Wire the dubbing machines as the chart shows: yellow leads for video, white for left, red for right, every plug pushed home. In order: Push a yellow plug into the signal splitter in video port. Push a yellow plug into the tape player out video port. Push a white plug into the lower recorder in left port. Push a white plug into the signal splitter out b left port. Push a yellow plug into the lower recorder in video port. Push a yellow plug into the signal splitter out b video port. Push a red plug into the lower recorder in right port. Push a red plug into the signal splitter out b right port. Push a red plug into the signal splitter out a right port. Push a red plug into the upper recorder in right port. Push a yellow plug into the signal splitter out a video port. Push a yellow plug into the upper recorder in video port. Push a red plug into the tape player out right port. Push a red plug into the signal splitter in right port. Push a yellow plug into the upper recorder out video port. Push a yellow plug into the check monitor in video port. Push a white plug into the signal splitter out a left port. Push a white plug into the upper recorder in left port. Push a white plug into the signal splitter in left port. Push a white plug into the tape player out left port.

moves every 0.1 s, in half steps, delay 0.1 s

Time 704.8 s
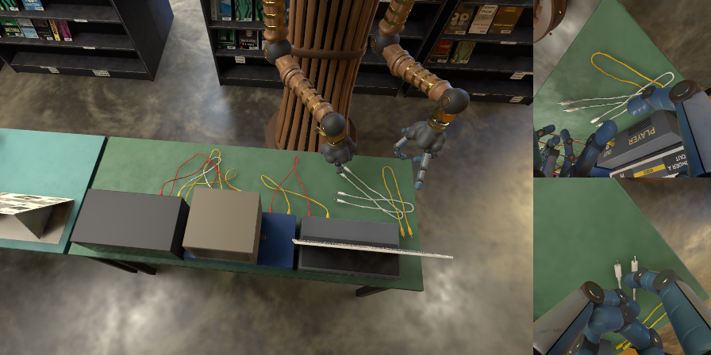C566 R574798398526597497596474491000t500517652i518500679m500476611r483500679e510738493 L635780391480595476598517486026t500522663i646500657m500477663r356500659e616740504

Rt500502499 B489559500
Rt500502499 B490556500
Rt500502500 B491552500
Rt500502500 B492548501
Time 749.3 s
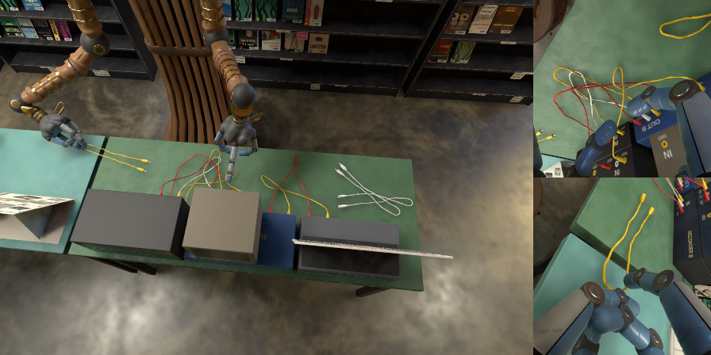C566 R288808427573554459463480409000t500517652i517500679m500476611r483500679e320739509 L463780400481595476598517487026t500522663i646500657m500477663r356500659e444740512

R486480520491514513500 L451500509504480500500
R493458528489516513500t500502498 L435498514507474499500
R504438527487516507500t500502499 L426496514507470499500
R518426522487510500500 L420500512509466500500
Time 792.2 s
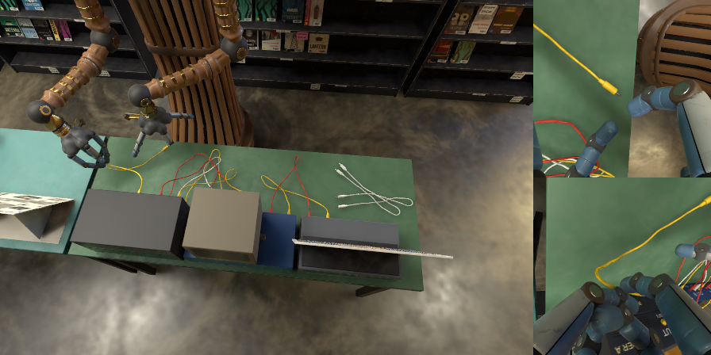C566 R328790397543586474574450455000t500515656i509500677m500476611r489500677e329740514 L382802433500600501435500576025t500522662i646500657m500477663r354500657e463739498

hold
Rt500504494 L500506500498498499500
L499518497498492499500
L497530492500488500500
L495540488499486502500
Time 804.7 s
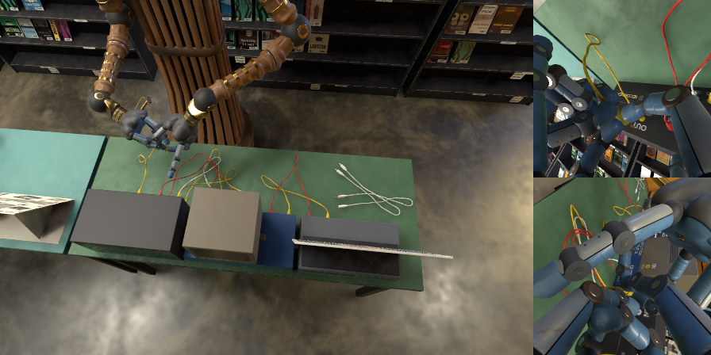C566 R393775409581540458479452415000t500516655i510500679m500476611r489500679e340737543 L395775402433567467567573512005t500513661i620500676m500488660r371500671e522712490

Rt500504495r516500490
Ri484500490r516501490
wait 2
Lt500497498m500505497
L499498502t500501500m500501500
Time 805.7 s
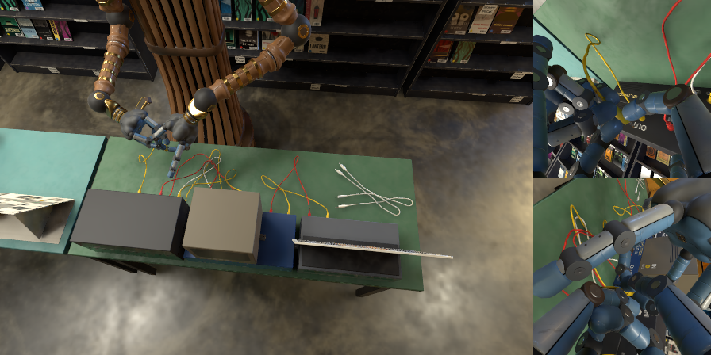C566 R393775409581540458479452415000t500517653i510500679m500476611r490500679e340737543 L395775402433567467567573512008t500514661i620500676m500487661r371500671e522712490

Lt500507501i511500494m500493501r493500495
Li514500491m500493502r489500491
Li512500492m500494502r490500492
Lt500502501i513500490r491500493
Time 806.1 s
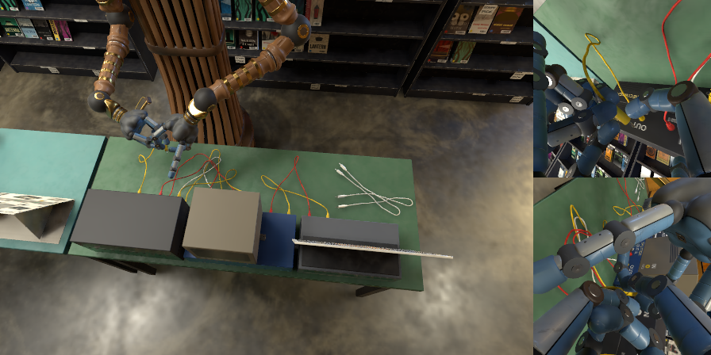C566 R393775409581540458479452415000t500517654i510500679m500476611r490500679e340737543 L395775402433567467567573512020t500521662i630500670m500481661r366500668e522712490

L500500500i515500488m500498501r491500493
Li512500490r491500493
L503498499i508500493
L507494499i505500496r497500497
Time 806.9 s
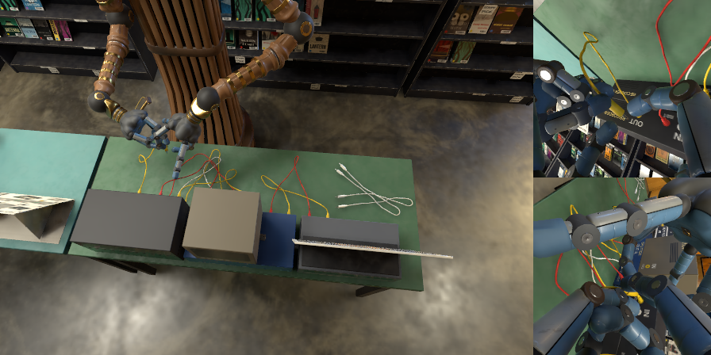C566 R393775409581540458479452415000t500517653i510500679m500476611r490500679e340737543 L399773401433567467567573512025t500523663i645500659m500478663r357500661e526710490

L526478511i502500498
L511488505e512490504
hold
hold
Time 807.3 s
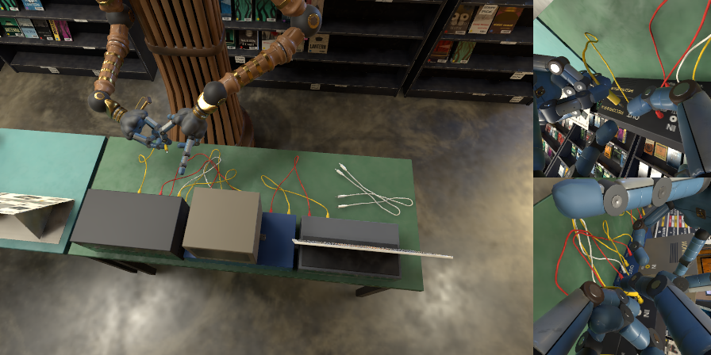C566 R393775409581540458479452415000t500517653i510500679m500476611r490500679e340737543 L405769403433567467567573512025t500523663i644500659m500478663r357500660e531705493

Li503500497
hold
hold
L496498503
hold
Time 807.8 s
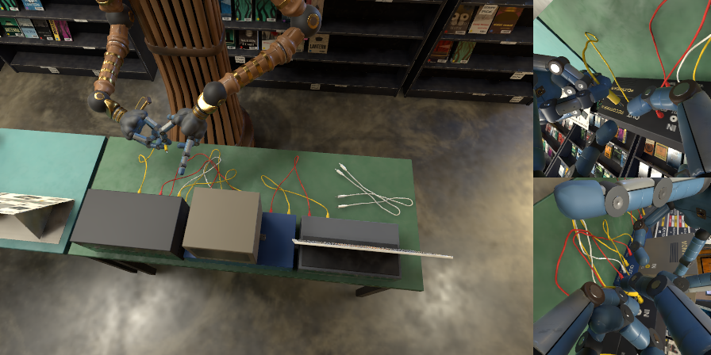C566 R393775409581540458479452415000t500516654i510500679m500476611r490500679e340737543 L405769403433567467567573512025t500523663i644500660m500478663r357500660e531705492

hold
L498500504
hold
hold
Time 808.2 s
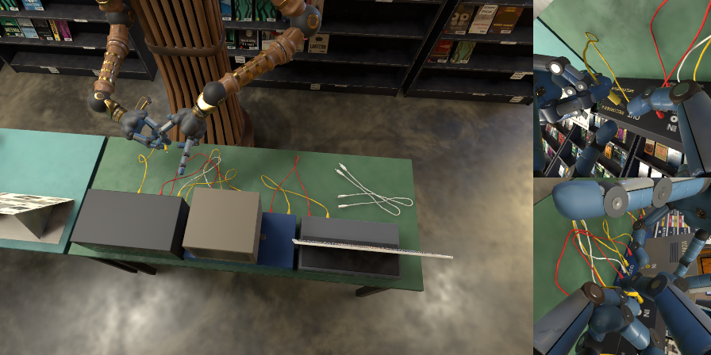C566 R393775409581540458479452415000t500517653i510500679m500476611r490500679e340737543 L405769403433567467567573512025t500523663i644500660m500478663r357500660e531705492

B500505500
B500515500
B500526499
B500535499
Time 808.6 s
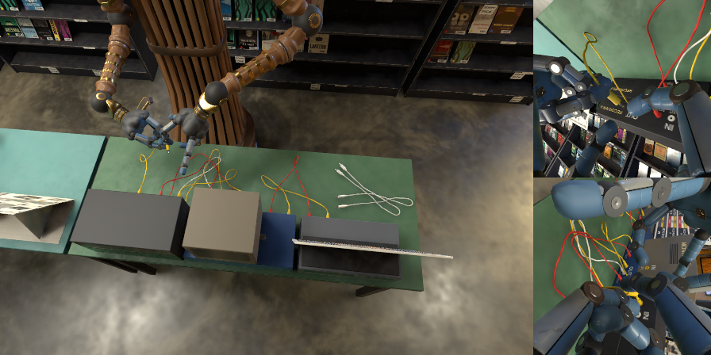C566 R396775409581539458479452415000t500517653i510500679m500476611r490500679e343737543 L408769403434567467568573512025t500523663i644500660m500478663r357500660e533705492

B499543499
B499550499
B499554499
B499555499
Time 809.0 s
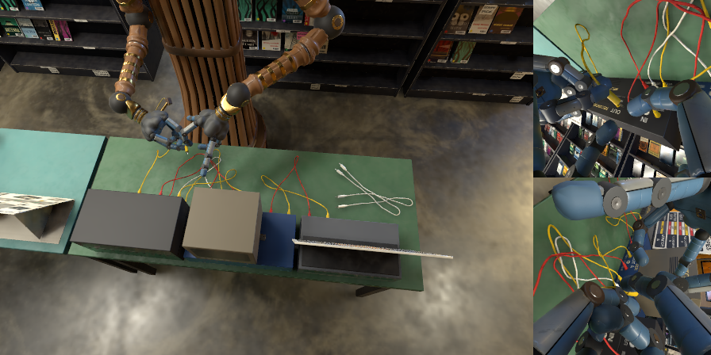C566 R417775407581540457479452415000t500516654i510500679m500476611r490500679e361737542 L428769401433567467568573511025t500523663i644500660m500478663r357500660e552705491

B499554499
B500551499
B500546499
R495500502 L495498502 B499540499
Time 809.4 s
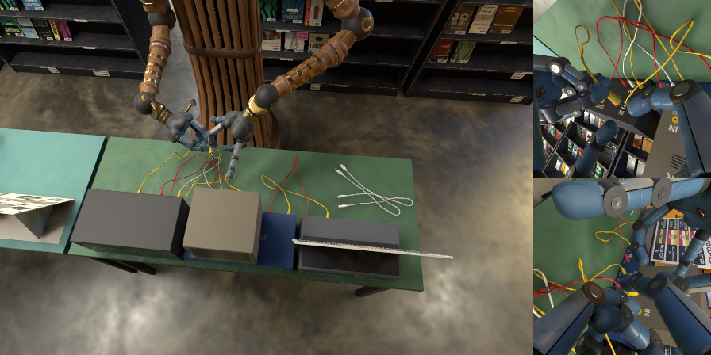C566 R440775406581540457479452415000t500516653i510500679m500476611r490500679e385737540 L452769400433567468567573511025t500523663i644500660m500478663r357500660e575705488

B499532500
B500523500
B500512500
hold
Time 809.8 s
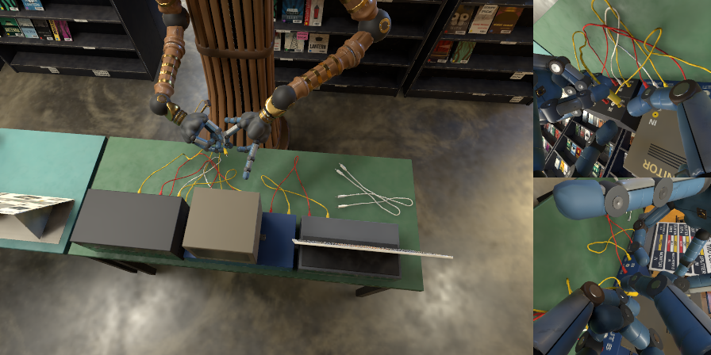C566 R453775405581540457479452415000t500517653i510500679m500476611r490500679e399737539 L464769399433567468567573511025t500523663i644500660m500478663r357500660e589706487

hold
hold
hold
hold
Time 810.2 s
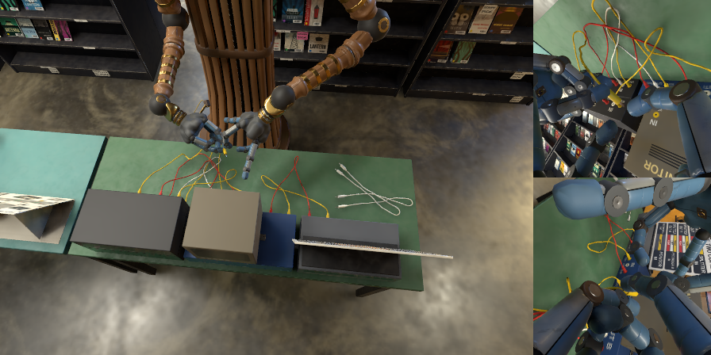C566 R452775405581540457478452415000t500517654i510500679m500476611r490500679e400737539 L463769399433567468568573511025t500523663i644500660m500478663r357500660e590706487

hold
hold
hold
hold
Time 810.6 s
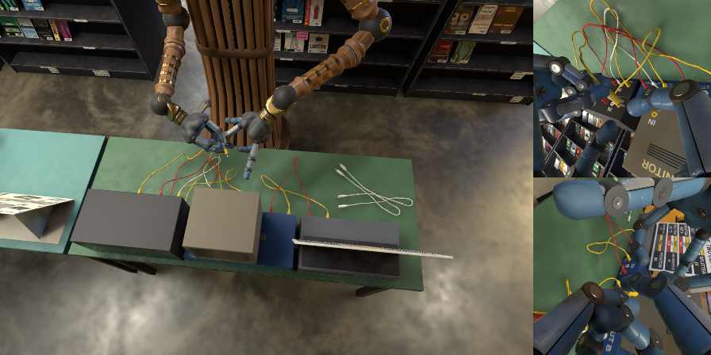C566 R453775405581540457479452415000t500516654i510500679m500476611r490500679e400737539 L464769398433567468567573511025t500523663i644500660m500478663r357500660e591705487

hold
R499496502500504509500 L510496503504506497500
R500494500501508516500 L523492503506512496500
R502492496502510523500 L531488500509516496500
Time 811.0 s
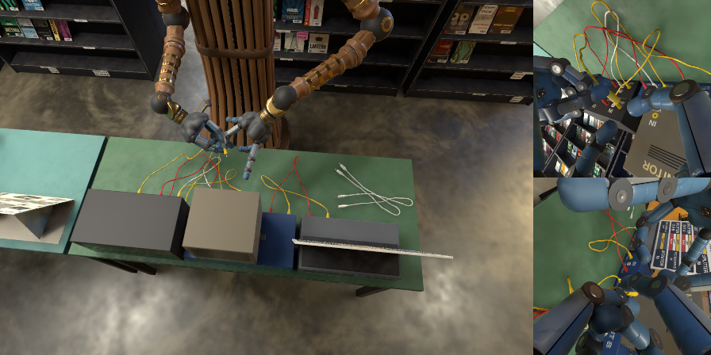C566 R452775404578544455479451415000t500517653i510500679m500476611r490500679e400737539 L465768399433568471569572510025t500523663i644500660m500478663r357500660e592704485

R500494491502512528500 L531486500512518495500
R496494485502514528500 L530486499513520496500
R497494483502514528500 L529488496513520493500
R497494479502514528500 L525492495513520493500
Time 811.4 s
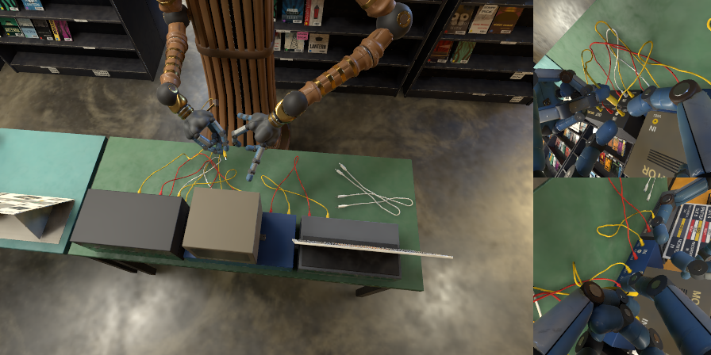C566 R452775401564559450482448416000t500517653i510500679m500476611r490500679e401736541 L473766399433573486572569507025t500523663i644500660m500478663r357500660e599689471

R496494476502514528500 L522494496513520496500
R499496475503514530500 L521498495514522494500
R500494473503514530500 L517498493513522493500
R497496470502514528500 L513498491512520495500
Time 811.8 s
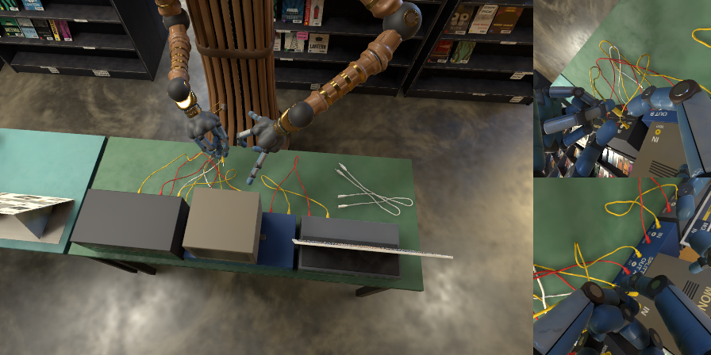C566 R452774395544571445485446417000t500516654i510500679m500476611r490500679e400737537 L478766398435576505576565502025t500523663i644500660m500478663r357500660e600679459

R496502464502514528500 L511498487512520495500
R495514457501514530500 L509498487513520493500
R495526448501512530500 L506500483513520493500
R496534440504512529500 L504502479513520493500
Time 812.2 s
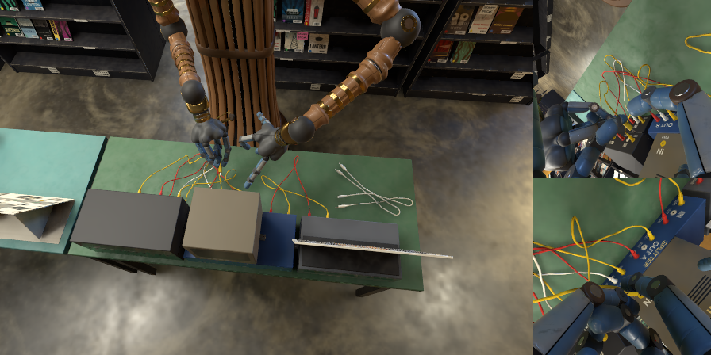C566 R450777386521579443488444418000t500516653i510500679m500476611r490500679e399739525 L481766395441578521579561496025t500523663i644500660m500478663r357500660e596676448

R495536435502514528500 L501504480513520493500
R494530436501512525500 L501504480512516495500
R493520443503510521500 L499504484509514496500
R495510453502506514500 L497502487506512496500
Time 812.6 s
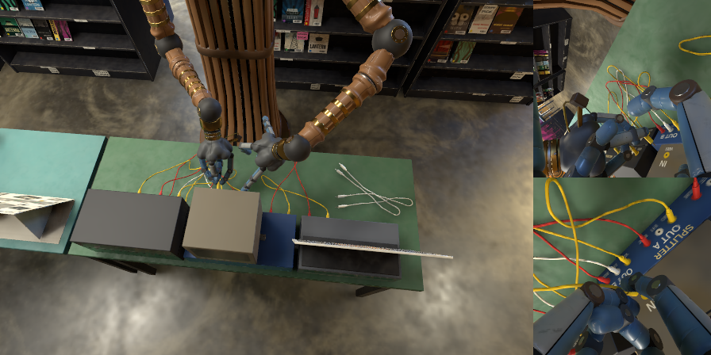C566 R448785371499582443492443418000t500517653i511500679m500476611r490500679e396739504 L482767391448577536580559491025t500523663i644500660m500478663r357500660e588675437

R494506463 L496502491504510496500
R496502480
L497498501
hold
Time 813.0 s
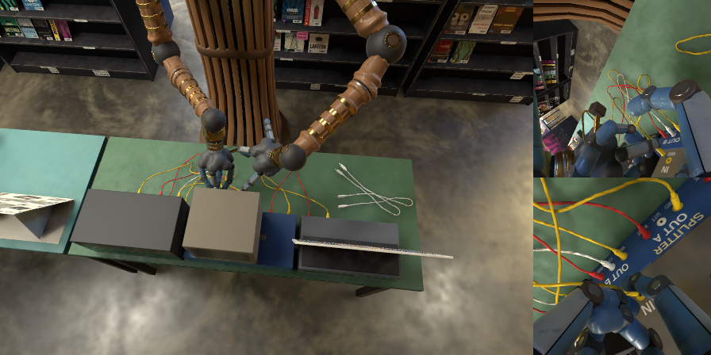C566 R448786364495582444493443418000t500517654i511500679m500476611r490500679e396737492 L482767389452577542581558488025t500523663i644500660m500478663r357500660e582675431

hold
hold
hold
R495498497
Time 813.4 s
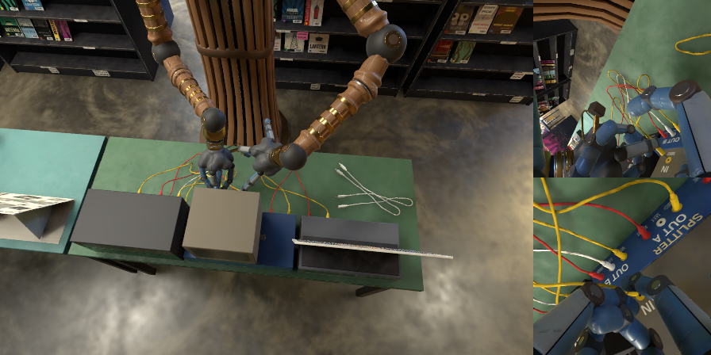C566 R448786364495582443493443418000t500516654i511500679m500476611r490500679e396737492 L482767389452577541581558488025t500523663i644500660m500478663r357500660e583674431

R491496496
R493496496
R496498496
R496498496
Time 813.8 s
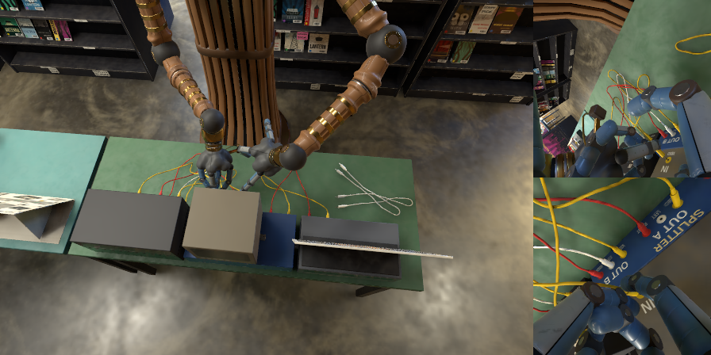C566 R447786363495582443493443418000t500517653i511500679m500476611r490500679e395737492 L482767389452577541581557488025t500523663i644500660m500478663r357500660e582675431

R497498496
R497498496
R498498495
R497498496
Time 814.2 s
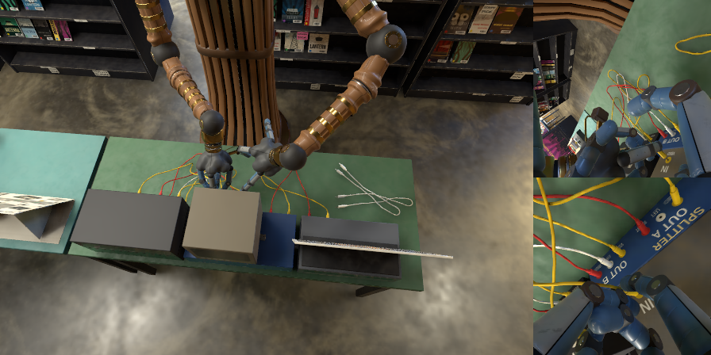C566 R447786361495582444493443418000t500517653i511499679m500476611r490499679e395737490 L482767389452577541581557488025t500523663i644500660m500478663r357500660e583675431

hold
hold
R496498498
R496498494
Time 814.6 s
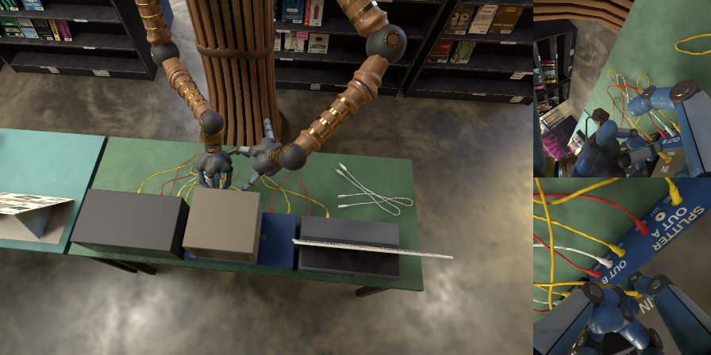C566 R447786361495582444493443418000t500516654i511499679m500476611r490499679e395737490 L482767389452577541581557488025t500523663i644500660m500478663r357500660e582675431

R496498491
R494496490
R494496490
R494496490
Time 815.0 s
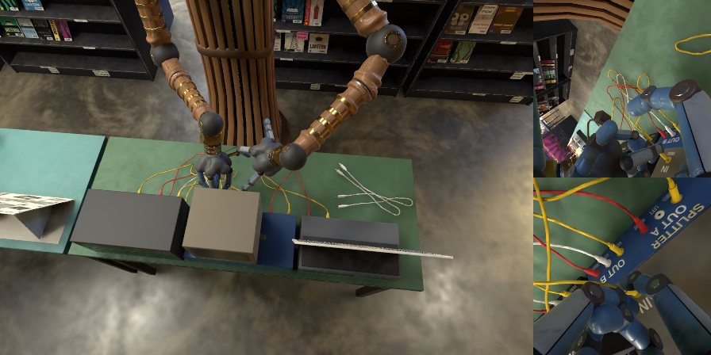C566 R446786360495583444493443418000t500516653i511497679m500476611r490497678e395736488 L482767389452577541581557488025t500523663i644500660m500478663r357500660e582675431

R493496487
R494496486
R492496485
R491496482
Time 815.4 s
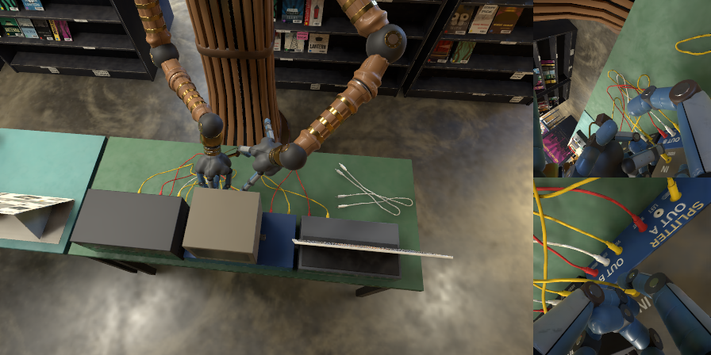C566 R446785358495583444493444418000t500517653i511494679m500476611r490494678e395736487 L482767389452577541581557488025t500523663i644500660m500478663r357500660e582675431

R491496482
R491496482t500502499i492510496r506510497
R492496485t500502500i488512493r509512494
Rt500502500i484512491r512511492
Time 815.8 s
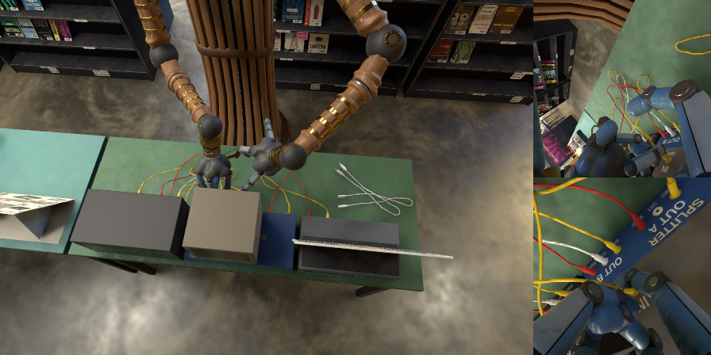C566 R446786357495583444494444417000t500516654i511491678m500476611r491494678e395736486 L482767389452577541581557488025t500523663i644500660m500478663r357500660e582675431

Rr515511490
Rt500504494r515511491
Rt500504495r514511492
hold
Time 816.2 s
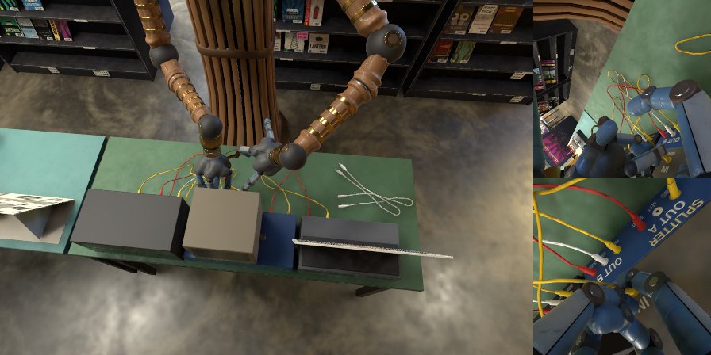C566 R446786357495583444493444417000t500516654i510492678m500476611r491495677e395735485 L482767389452577541581557488025t500523663i644500660m500478663r357500660e582675431

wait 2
R494496486
R495496484
hold
R493496487
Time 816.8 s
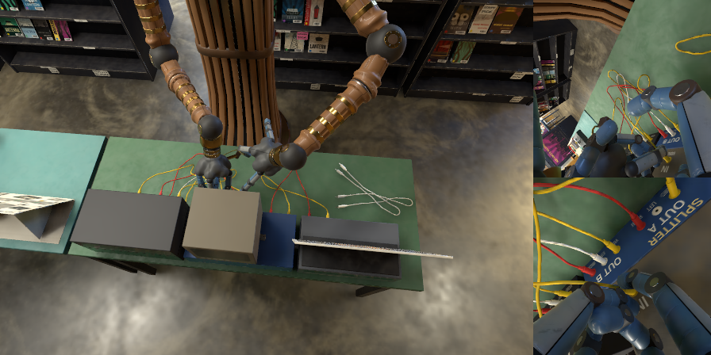C566 R446786357495583444493444417000t500517654i511494678m500476611r491496677e395735485 L482767389452577541581557488025t500523663i644500660m500478663r357500660e582675431

hold
hold
R494494486
hold
hold
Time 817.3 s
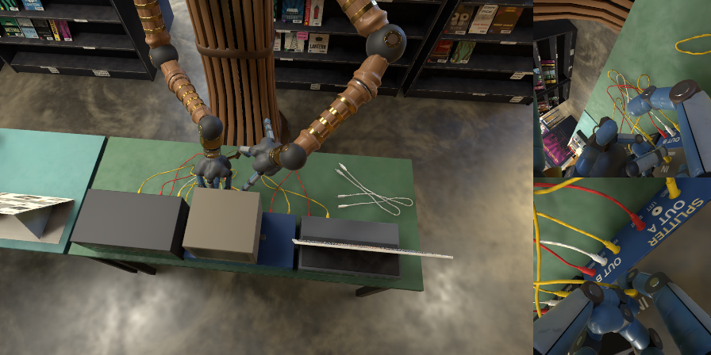C566 R446786357495583444493444417000t500516654i511494678m500476611r491496677e395735485 L482767389452577541581557488025t500523663i644500660m500478663r357500660e582675431

R494494495
R496496504
R497498510
R499498515
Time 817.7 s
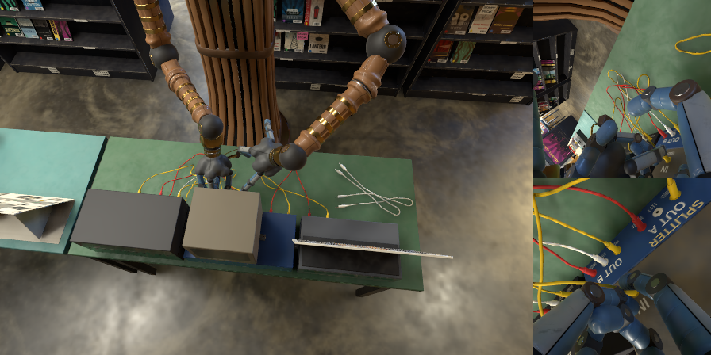C566 R446786358495583444493444418000t500516654i511498679m500476611r491500677e395736486 L482767389452577541581558488025t500523663i644500660m500478663r357500660e582675431

R500498518
R499498515t500503496i490499494r506494497
R498498513i486495491r510488495
Rt500503497i484492490r513489492
